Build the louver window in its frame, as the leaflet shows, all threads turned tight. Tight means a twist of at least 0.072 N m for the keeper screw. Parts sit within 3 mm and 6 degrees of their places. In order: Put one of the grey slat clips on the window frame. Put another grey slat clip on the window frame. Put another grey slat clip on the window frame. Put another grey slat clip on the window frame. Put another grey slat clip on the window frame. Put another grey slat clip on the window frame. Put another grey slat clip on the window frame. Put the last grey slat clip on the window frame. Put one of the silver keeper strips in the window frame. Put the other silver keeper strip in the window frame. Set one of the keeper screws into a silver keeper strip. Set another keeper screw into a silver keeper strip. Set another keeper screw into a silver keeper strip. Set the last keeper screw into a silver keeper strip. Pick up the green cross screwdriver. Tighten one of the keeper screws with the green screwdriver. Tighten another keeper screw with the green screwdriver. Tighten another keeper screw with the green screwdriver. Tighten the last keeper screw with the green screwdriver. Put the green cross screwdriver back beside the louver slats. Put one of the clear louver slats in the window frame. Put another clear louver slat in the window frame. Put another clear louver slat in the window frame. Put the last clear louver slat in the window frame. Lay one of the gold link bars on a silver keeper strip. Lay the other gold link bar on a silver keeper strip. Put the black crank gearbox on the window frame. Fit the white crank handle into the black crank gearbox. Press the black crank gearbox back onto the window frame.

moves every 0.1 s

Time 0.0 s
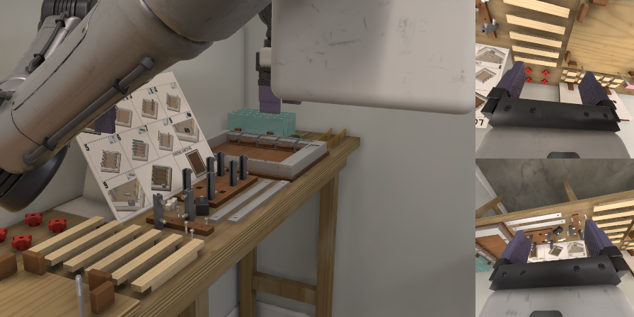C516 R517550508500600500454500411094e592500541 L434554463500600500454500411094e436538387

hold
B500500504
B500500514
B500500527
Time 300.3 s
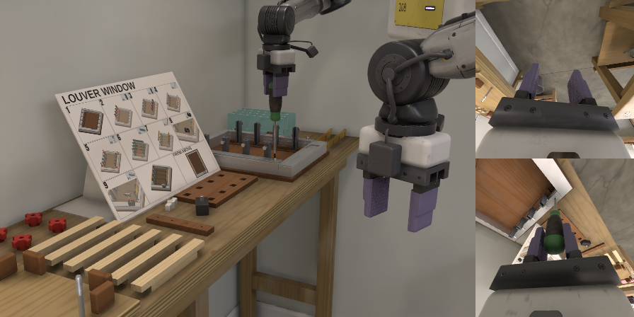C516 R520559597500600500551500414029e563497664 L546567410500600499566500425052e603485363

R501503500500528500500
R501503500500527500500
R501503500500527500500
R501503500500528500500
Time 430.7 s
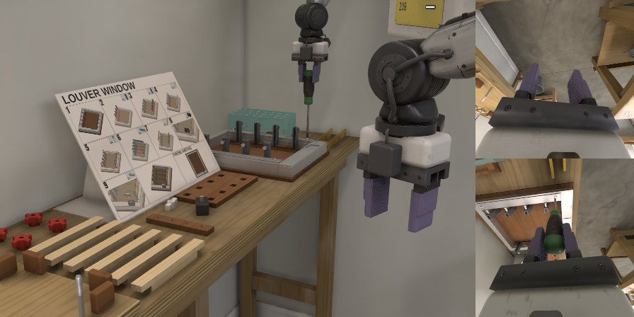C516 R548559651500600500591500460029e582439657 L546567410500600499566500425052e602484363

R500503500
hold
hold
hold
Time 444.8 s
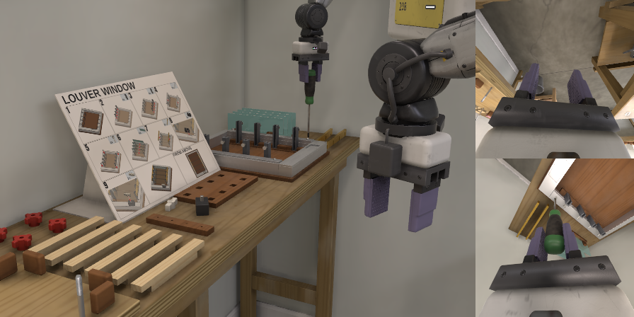C516 R549559651501600500411501455029e589442659 L546567410500600499566500425052e603484363

R499500500500447500500e497498499
R499499500500447500500
R499499500500447500500
R499500500500446500500
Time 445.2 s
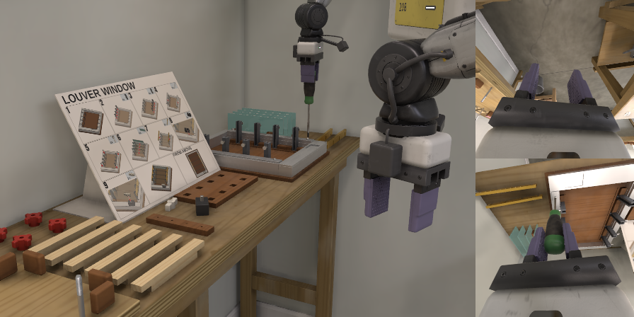C516 R549559651501600501469501405029e587441658 L546567410500600499566500425052e603484363

R499500501499446500500
R499499501499447500500
R500499500500447500500
R500500499500447500500
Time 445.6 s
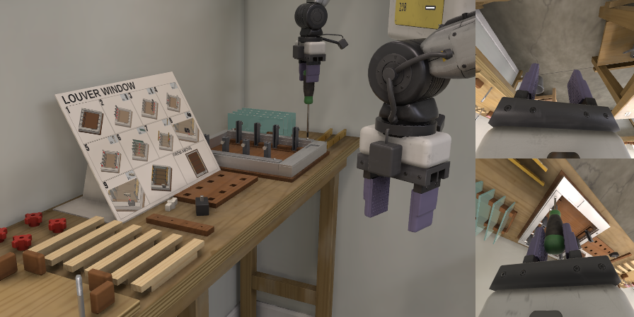C516 R548559651500600500546500411029e584439657 L546567410500600499566500425052e603484363

R500500498500448500500e496498499
R499500501499457500500
R499500501499469500500
R499502500500484500500
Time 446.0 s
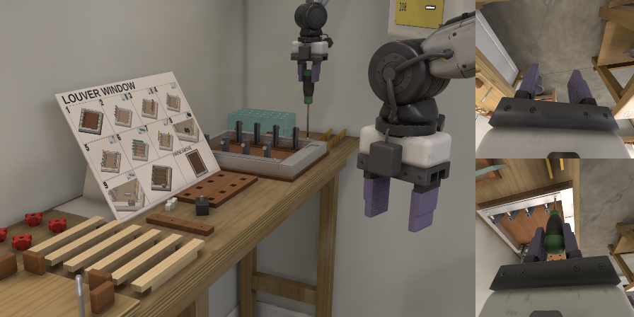C516 R548559651500600499589499455029e582438657 L546567410500600499566500425052e603484363

R500503500500494500500
R501504500500499500500
R500503500
hold
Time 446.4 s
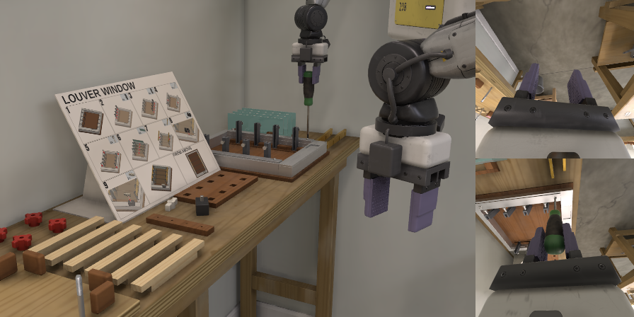C516 R548560651501600500592499460029e581439657 L546567410500600499566500425052e603484363

hold
R500502501
hold
hold
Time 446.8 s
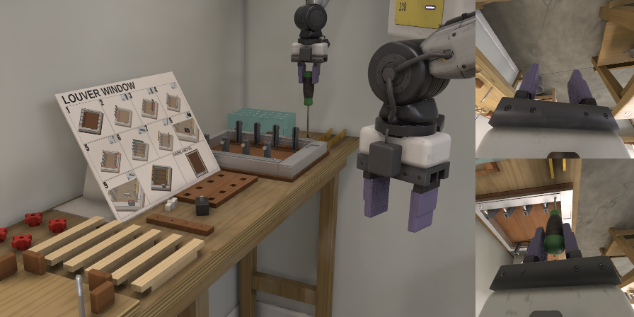C516 R548560651501600499592499460029e581439657 L546567410500600499566500425052e603484363

hold
hold
R501502500501502501500
R501502500501504501500
R499502501500506500500
